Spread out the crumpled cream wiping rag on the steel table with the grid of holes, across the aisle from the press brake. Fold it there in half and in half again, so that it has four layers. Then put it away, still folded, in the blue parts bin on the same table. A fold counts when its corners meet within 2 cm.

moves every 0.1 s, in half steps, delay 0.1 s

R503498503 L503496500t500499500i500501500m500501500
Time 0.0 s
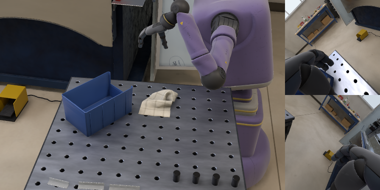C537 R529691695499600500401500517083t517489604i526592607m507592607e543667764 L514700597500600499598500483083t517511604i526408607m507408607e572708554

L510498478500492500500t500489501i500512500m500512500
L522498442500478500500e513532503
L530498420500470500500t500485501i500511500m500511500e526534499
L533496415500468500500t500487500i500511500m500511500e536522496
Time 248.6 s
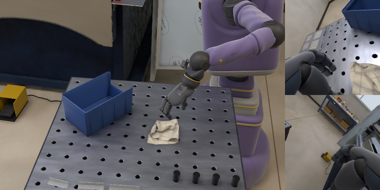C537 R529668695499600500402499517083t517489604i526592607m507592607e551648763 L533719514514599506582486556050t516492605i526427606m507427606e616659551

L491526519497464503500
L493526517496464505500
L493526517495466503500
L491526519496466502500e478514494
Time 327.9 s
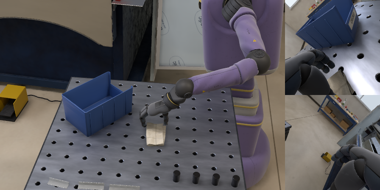C537 R529668695499600500402499517083t517489604i526592607m507592607e551648763 L516745531500600500600500500069t516502605i526417606m507417606e609688550

hold
hold
L500508503t500503500i500497500m500497500
L497518503
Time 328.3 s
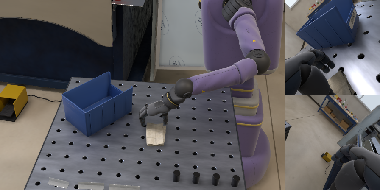C537 R529668695499600500402499517083t517489604i526592607m507592607e551648763 L516746531500600500600500500070t516502605i526417606m507417606e608688550

L497520503
L497516503
L502514501
L503512503
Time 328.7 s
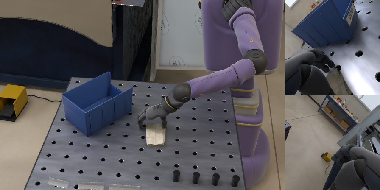C537 R529668695499600500402499517083t517489604i526592607m507592607e551648763 L515751531500600500600500500075t516505605i526415606m507415606e606688550

L503506503
Lt501500500
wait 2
L507504501t501493500i500511500m500511500
L510504501
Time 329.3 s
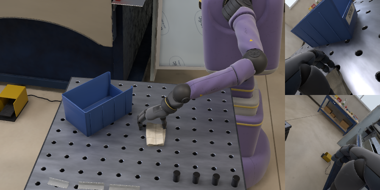C537 R529668695499600500402499517083t517489604i526592607m507592607e551648763 L514751531500600500600500500076t516506605i526415606m507415606e606688550

Li500505500m500505500
L511504502t500493500i500504500m500504500
L509504502t500495501i500502500m500501500
Lt500492501i500506500m500504500
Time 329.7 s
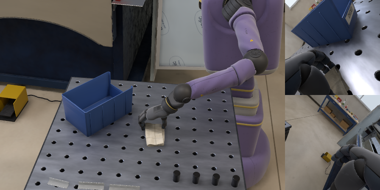C537 R529668695499600500402499517083t517489604i526592607m507592607e551648763 L515751531500600500600500500063t517500605i526422606m507422606e606688550

Lt500492501i500506500
Lm500503500
Lt501493500i500504500m500502500
Lt501493500i500504500m500502500
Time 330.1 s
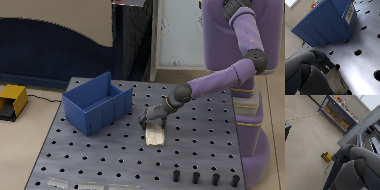C537 R530668695499600500401499517083t517489604i526592607m507592607e551648763 L515751531500600500600500500054t516496606i526427606m507427606e606688550

hold
Lm500502500
Lt500497500
Lt500501500i500496500m500496500
Lt500501500
hold
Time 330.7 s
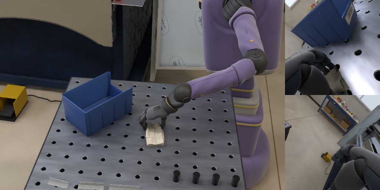C537 R529668695499600500402499517083t517489604i526592607m507592607e551648763 L515751531500600500600500500050t517493606i526427606m507427606e606688550

Li500496500m500496500
Li500496500m500496500
Li500496500m500496500
Li500496500m500496500
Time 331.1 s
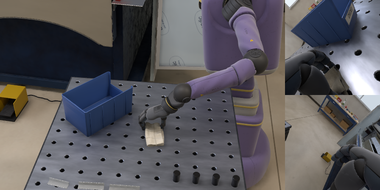C537 R529668695499600500402499517083t517489604i526592607m507592607e551648763 L515751531500600500600500500056t517493606i526422606m507422606e606688550

Li500496500m500496500
Li500496500m500496500
Li500497500m500497500
Li500497500m500497500
hold
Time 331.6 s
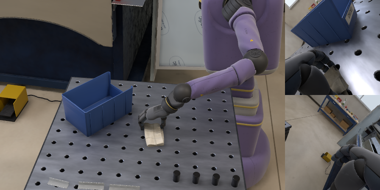C537 R529668695499600500401499517083t517489604i526592607m507592607e551648763 L515751531500600500600500500061t517493605i526417606m507417606e606688550

Lt500499500
hold
L504498501
L502492501
L496488502
L490488502
L487490502i500499500m500499500
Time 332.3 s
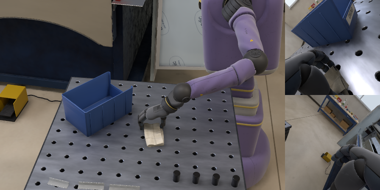C537 R529668695499600500401499517083t517489604i526592607m507592607e551648763 L515750531501600500600499500062t517493605i526416606m507416606e606688550

L487494502
L493496502
L499496502
hold
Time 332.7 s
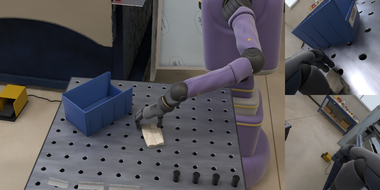C537 R529668695499600500402499517083t517489604i526592607m507592607e551648763 L512749531500600500600500500062t517493605i526415606m507415606e603687550

hold
L509490502
L514482502
L516468500
L511460502
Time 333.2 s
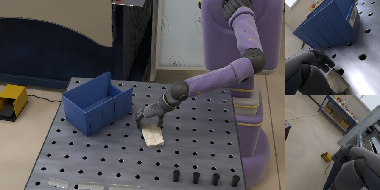C537 R529668695499600500402499517083t517489604i526592607m507592607e551648763 L513748531500600500600500500063t517493605i526415606m507415606e605687550

L507472504
hold
hold
hold
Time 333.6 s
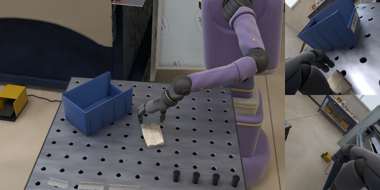C537 R529668695499600500402499517083t517489604i526592607m507592607e551648763 L514743531500600500600500500063t517493605i526415606m507415606e607687550

L506496502498494514500t500489500i500512500m500512500e522522506
L511496502497486527500
L514498502499484531500t500490500i500512500m500512500
L510498504499486531500t500499500i500512500m500512500
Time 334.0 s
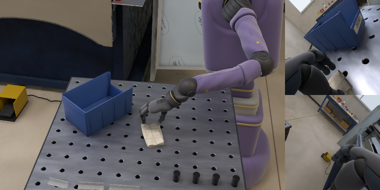C537 R529668695499600500401499517083t517489604i526592607m507592607e551648763 L515743531487599499599513506044t517484606i526425607m507425607e613690551

L507498504498490520500t500499500i500512500m500512500
Lt500499500i500505500m500505500
Li500505500m500505500
Lt500499500i500502500m500501500
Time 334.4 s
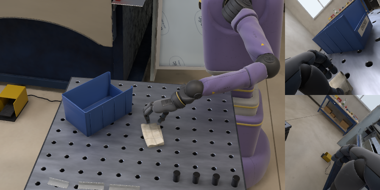C537 R529668695499600500402499517083t517489604i526592607m507592607e551648763 L516743531476597497596524512031t517482606i526436607m507436607e619694554

Lt500496499i500505499m500503499
Lt500499500i500502500m500501500
Lt500496499i500504499m500502499
Lt500499500i500501500m500501500
Lt500501500i500500501m500500501
L503496503i500499501m500499501
Li500499500m500499500
hold
L501504498500500503500
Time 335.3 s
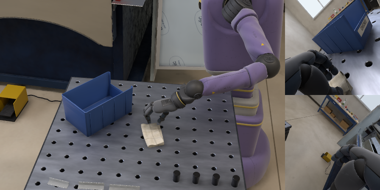C537 R529668695499600500402499517083t517489604i526592607m507592607e551648763 L516743531476597497596524512026t517480605i526439607m507439607e619694554

L498516496
L498524496499500504500
L497522497499500504500
L498520499500500503500
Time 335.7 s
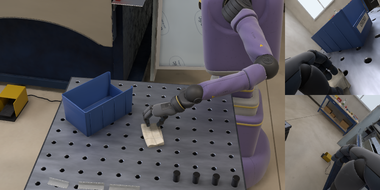C537 R529668695499600500402499517083t517489604i526592607m507592607e551648763 L515747530474596497596526511026t517480605i526439606m507439606e619695554

L500516500
L502510501
Lt500502501
hold
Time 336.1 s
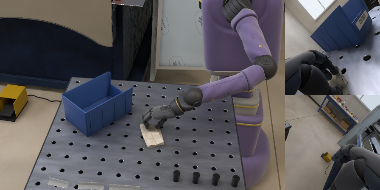C537 R530668695499600500402499517083t517489604i526592607m507592607e551648763 L514749530473596497595528511024t517478605i526439606m507439606e617696554

Lt500504501
Lt500505501
L504508501500500497500t500506501
L504508501499500492500t500506502
L504508501501500490500t500507502
Lt500508502
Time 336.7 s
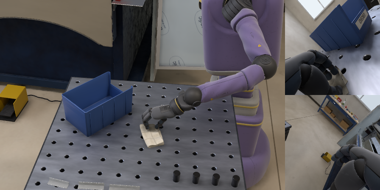C537 R529668695499600500402499517083t517489604i526592607m507592607e551648763 L514750530475597497596525512024t517478605i526439606m507439606e616695553

hold
Lt500509501
hold
Li500496501m500496501
Lt500509501
L507508501i500496501m500496501
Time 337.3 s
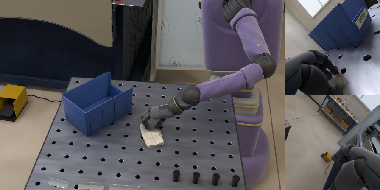C537 R529668695499600500402499517083t517489604i526592607m507592607e551648763 L514749530477597497597523512025t517478606i526438607m507438607e615694553

Li500497500m500497500
Li500497500m500497500
Li500497500m500497500
Li500497500m500497500
Li500497500m500497500
Li500497500m500497500
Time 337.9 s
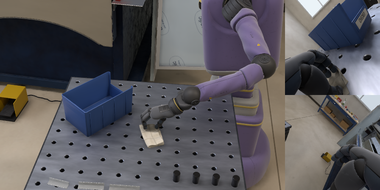C537 R529668695499600500401499517083t517489604i526592607m507592607e551648763 L514749530477597497597523512032t517478605i526431607m507431607e616694553

Li500497500m500497500
Li500497500m500497500
hold
Li500497499m500497499
L507498501
L507482501i500497499m500497499
L504476501i500498500m500498500
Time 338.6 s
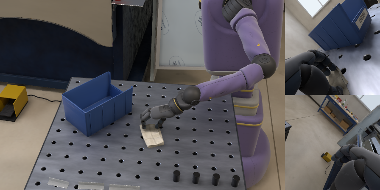C537 R529668695499600500401499517083t517489604i526592607m507592607e551648763 L514749530478597497597523512039t517480606i526426607m507426607e616694553

L503482503e502504501
hold
hold
hold
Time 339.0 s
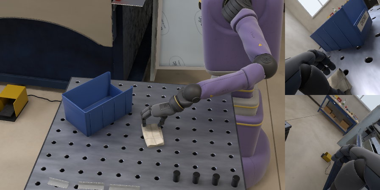C537 R529668695499600500402499517083t517489604i526592607m507592607e551648763 L515747530478597497597522512048t517487607i526424607m507424607e617694553

L506488487t500491499i500512500m500512500
L512482471500500497500
L515478465501500496500t500496499i500512500m500512500
L515480468i500502500m500501500
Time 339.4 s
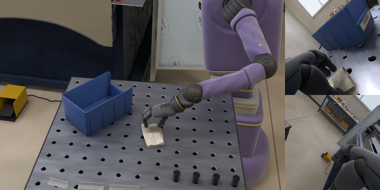C537 R529668695499600500402499517083t517489604i526592607m507592607e551648763 L516745527479598497597522512034t517481606i526432607m507432607e617694553

L512486481t500497499i500502499m500500499
L505494494t500498500i500505500m500505500
Lt500499500i500504500m500502500
Lt500497499i500505499m500503499
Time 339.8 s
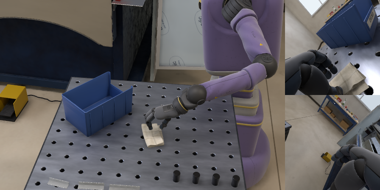C537 R529668695499600500402499517083t517489604i526592607m507592607e551648763 L518743522480598498597520512026t517478605i526437606m507437606e617694553

L503500503t501500500i500501500m500501500
L504512501t500497500i500503500m500501500
L504524501499500502500t500501500i500500501m500499500
L504526501500500503500t500497500i500503500m500501500
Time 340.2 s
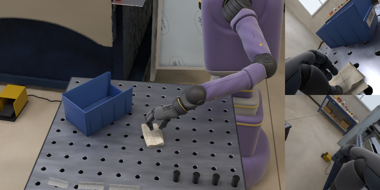C537 R529668695499600500402499517083t517489604i526592607m507592607e551648763 L518744522480598498597520512022t517477605i526440606m507440606e616694553

L504522501t499500500i500501500
L503516503t500496499i500504499m500502499
L502512501t500502500i500501500m500501500
L502506501t500503501i500500501m500500501
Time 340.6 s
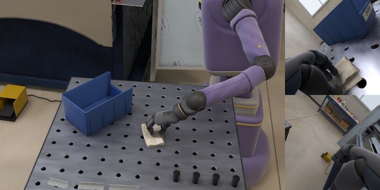C537 R529668695499600500402499517083t517489604i526592607m507592607e551648763 L518750522479598498597521512018t517475605i526442606m507442606e616696553

Lt500505502i500499501m500499501
Lt500506501
Lt500507502
Lt500513501i500495500m500495500
L504506501500500494500t500525500i500485500m500485500
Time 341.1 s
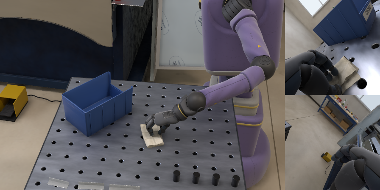C537 R529668695499600500402499517083t517489604i526592607m507592607e551648763 L518750522478598498597522512018t517475605i526441607m507441607e616696553

L504506501499500489500t501528500
L507506501501500487500t501527499
L507508501502500489500t501522498
hold
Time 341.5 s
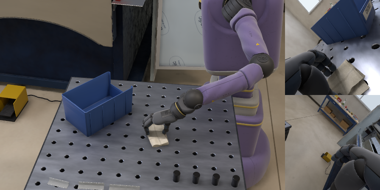C537 R529668695499600500401499517083t517489604i526592607m507592607e551648763 L517749522485599498598515512054t517496606i526427607m507427607e613693552

hold
Lt500504499
Lt500499500
Lt500497500
Lt500494501
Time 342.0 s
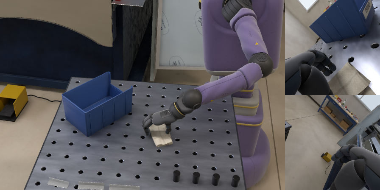C537 R530668695499600500401499517083t517489604i526592607m507592607e551648763 L517749522487599499598513512063t517505604i526427607m507427607e612692552

L507506501t500493501
Lt499492500
Lt499492500
Lt499493500
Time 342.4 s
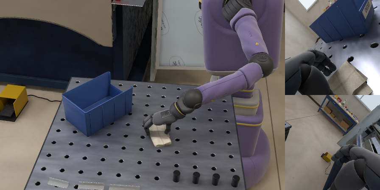C537 R530668695499600500401499517083t517489604i526592607m507592607e551648763 L518750522487599499598513512055t517497605i526427607m507427607e613692552

Lt500495500
Lt500496500
Lt500497500
hold
L503502503
L503492503t500499501
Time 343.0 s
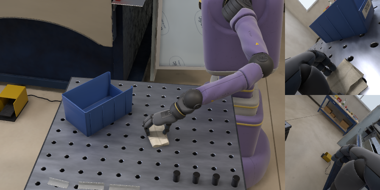C537 R529668695499600500402499517083t517489604i526592607m507592607e551648763 L518750522487599499598513512049t517491604i526427607m507427607e613693552

L504480501
L504472501t500500501
L503472503t500502501
hold
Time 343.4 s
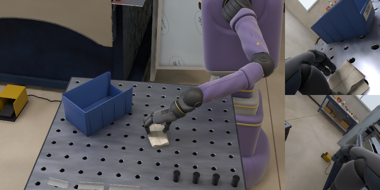C537 R529668695499600500402499517083t517489604i526592607m507592607e551648763 L518747522487599498598513512048t517490605i526427607m507427607e614692552

Lt500502500
L502496501
hold
hold
L517492507499498504500t500497500i500502500m500502500e519510506
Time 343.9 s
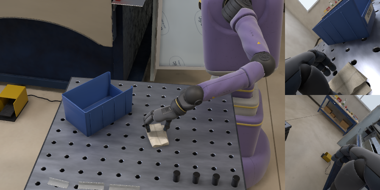C537 R529668695499600500402499517083t517489604i526592607m507592607e551648763 L518745522487599499598514512051t516493606i526427607m507427607e614691552

L532486512499496507500t500488500i500512500m500512500e542516513
L539484513499494507500t500488500
L536486513499496507500t500499500i500502500m500502500
L523490510t501496499i500503499m500501499
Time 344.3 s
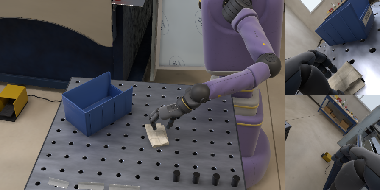C537 R530668695499600500402499517083t517489604i526592607m507592607e551648763 L523743524483598497597518515034t516484606i526436607m507436607e622694554

L509494502t500498500i500504500m500504500
Li500505500m500505500
Lt500497500
L500500503t500497499i500502499
